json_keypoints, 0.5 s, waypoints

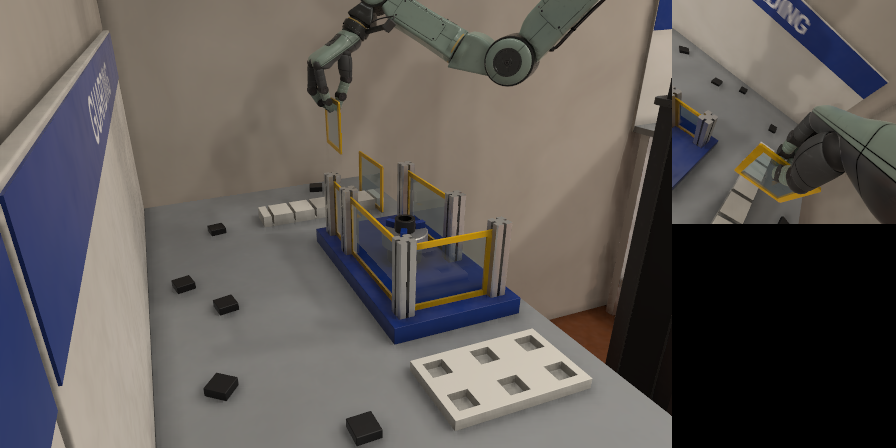R 624 -357 283, 0 -1 -100, 99 10 0, 0, tips 20 44 149, 28 62 150, 5 63 149, -16 61 146. Base. Camera 900 873 532, -20 -89 -41, -97 23 -4
{"arm": {"points": [623.7, -356.2, 402.8, 614.0, -358.1, 282.8, 633.9, -356.1, 282.8], "thumb": [19.7, 44.0, 148.7], "index": [28.0, 62.4, 150.3], "middle": [5.0, 62.8, 148.9], "ring": [-15.9, 61.5, 145.8]}, "base": [0.0, 0.0, 0.000]}

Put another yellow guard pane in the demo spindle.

{"arm": {"points": [570.1, -203.7, 422.5, 560.4, -204.7, 302.4, 581.1, -202.3, 302.6], "thumb": [20.4, 57.2, 144.6], "index": [27.1, 53.9, 147.2], "middle": [5.1, 61.0, 148.1], "ring": [-15.6, 59.3, 145.0]}, "base": [-0.2, 0.0, 0.000]}
